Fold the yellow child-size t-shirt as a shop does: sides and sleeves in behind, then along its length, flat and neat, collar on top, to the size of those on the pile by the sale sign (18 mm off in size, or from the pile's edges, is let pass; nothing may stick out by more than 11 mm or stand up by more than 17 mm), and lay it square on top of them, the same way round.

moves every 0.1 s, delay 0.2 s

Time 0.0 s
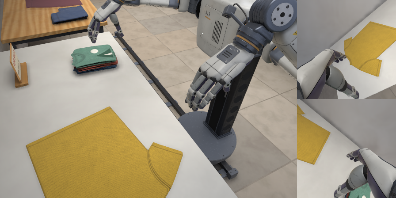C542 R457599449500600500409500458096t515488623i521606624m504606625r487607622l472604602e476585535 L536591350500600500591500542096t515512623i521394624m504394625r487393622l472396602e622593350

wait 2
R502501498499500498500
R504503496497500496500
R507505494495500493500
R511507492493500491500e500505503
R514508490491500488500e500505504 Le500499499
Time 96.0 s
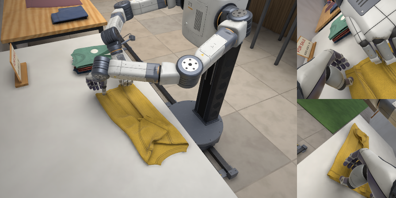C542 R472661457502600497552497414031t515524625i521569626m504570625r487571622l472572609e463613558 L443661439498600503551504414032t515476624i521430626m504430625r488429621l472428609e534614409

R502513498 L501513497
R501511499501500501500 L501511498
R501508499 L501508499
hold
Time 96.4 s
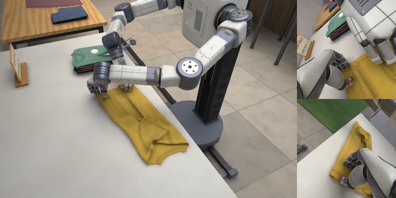C542 R473667456501600498551498414031t515524625i521569626m504570625r487571622l472572609e464616557 L444667438499600503551504414032t515476624i521430626m504430625r488429621l472428609e535618409

hold
Ri500501500
hold
Rt501506500i500494500m500495500r500494500l500495500 L500502499t500496500i500506500m500505500r500505500l500505500
hold
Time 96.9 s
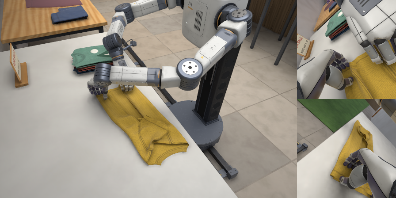C542 R473667456501600498551498414031t514523625i521570626m504570625r487571622l472572609e464616557 L444667438498600503551504414031t515476624i521430626m504430625r488429621l472428609e535618409

Ri500494500m500495500r500494500l501495500 Lt500496500i500506500m500505500r500505500l500505500
R500502500t500505500i500493500m500495500r500494500l501495500 Lt500496500i500506500m500505500r500505500l500506500
Rt500505500i500493500m500495500r500494500l500495500 Lt500496500i500506500m500505500r500505500l500506500
Rt500505500i500493500m500495500r500494500l500496500 Lt500496500i500507499m500505500r500505500l500506500
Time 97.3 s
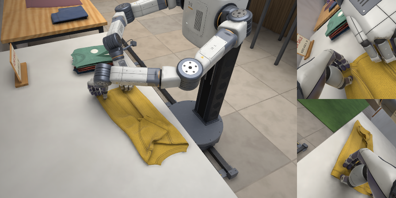C542 R473667456501600498551498414021t515528625i521564626m504565625r487564622l472567609e464616557 L444667438498600503552504414023t515473624i521436626m504435625r488435621l472433610e535618409

Rt500506500i500492499m500495500r500494500l500496500 Lt500495500i500508499m500505500r500505500l500506500
Rt500506500i500492499m500495500r500494500l500496500 Lt500495500i500507499m500505500r500505500l500506500
Rt500507499i500492499m500495500r500494499l500496500 Lt500495500i500506500m500505500r500505500l500506500
Rt500507499i500493499m500495500r500494499l500496500 Lt501494500i500506500m500505500r500505500l501506500
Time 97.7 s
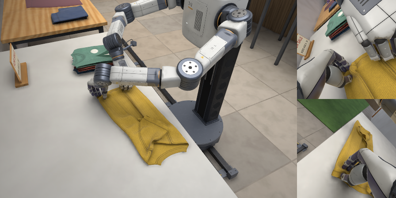C542 R473667456501600498551498414008t515534625i521555626m504558625r487556622l472560609e464616557 L444667438498600503552504414011t514469625i521444626m504442625r487442622l472442610e535618409

Rt500507499i500493498m500494500r500494500l500496500 Lt501493500i500506500m500505500r500505500l501506500
Rt501504499m500494499r500495500l500495500 Lt501493500i500508498m500506500r500505500l500506499
Rt501503499i499497499m500494499l500495500 L500503500t501491499m500506500r500505500
Rt501505499l500495500 Lt501496499i499503499m500506500r500505500
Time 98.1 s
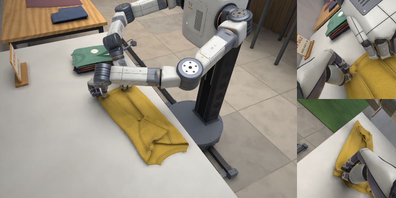C542 R473667456501600498551498414002t514535625i522551626m504553626r487549622l472555609e464616557 L444667438498600503552504414003t514466626i522449626m504447626r487448622l472449610e535618409

Rt501513496i499494498m500497498l500495500 Lt501485496i499507497m500504498
Rt502521493i499490496m501496497 Lt502477492i498512495m501505496
Rt503527489i498486494m501494496 Lt503470489i498514494m501506496
Rt503526490
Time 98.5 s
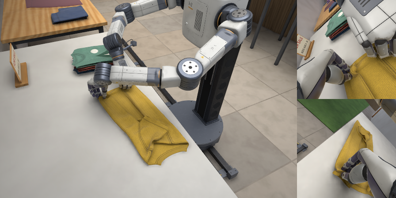C542 R473667456501600498552498414001t514536625i522551626m504552626r487547622l472549609e464616557 L444667438498600503551504414000t514466626i522451625m504450626r487453622l472451609e535618409

hold
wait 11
R499499500e499497501 L499501500
R498497501e498494502 L498498501
R497495502 L498496502e498494499
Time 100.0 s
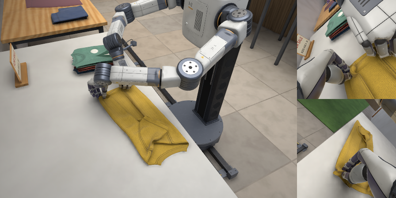C542 R473667456501600498551498414000t513537625i519552626m504552625r487547622l472549609e464616557 L444667438498600503552504414000t514465626i521451625m504449626r487453622l472451609e535618409

R497495504 L498495504
R497495505 L497495505
R497497506 L497497506
R496498507 L496498507
